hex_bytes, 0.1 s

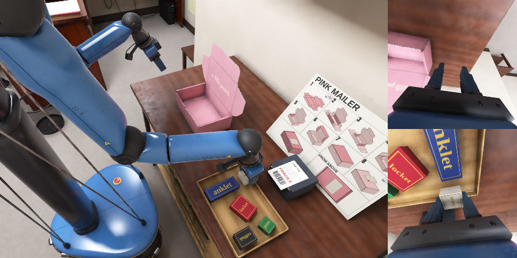R 211 713 406, 22 97 11, -45 0 89, 44. L -131 606 896, 38 91 18, -43 0 91, 40. Base. Camera 764, 2 76 65, 100 -3 0

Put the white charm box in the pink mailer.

7E48CB73780580980098F800800800800800800937800800800
